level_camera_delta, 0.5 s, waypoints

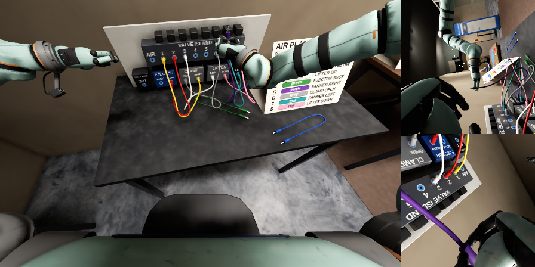R 88 211 514, 6 -18 98, -100 0 6, 3, tips 15 27 90, 15 48 91, 6 38 53. L -256 225 388, 43 50 75, -89 38 26, 14, tips 14 -21 91, 14 -58 91, 6 -37 62. Base. Head 0 52. Camera 521, 0 85 52, 100 0 0

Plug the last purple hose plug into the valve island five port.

R537500468500510500497t501506498i501494497m500500499 L500499499500500500501t500500500i500500500m500501499 B523482549
